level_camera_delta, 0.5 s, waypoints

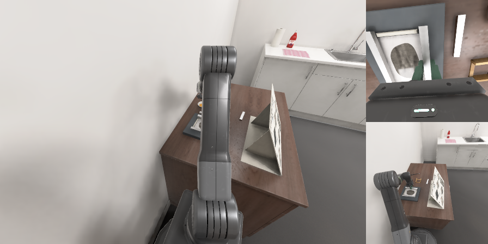R 176 609 709, 0 100 0, 43 0 90, 16. Base. Head 22 42. Camera 660, 0 67 74, 100 0 0

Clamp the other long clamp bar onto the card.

R499507499500501500484 B500500500
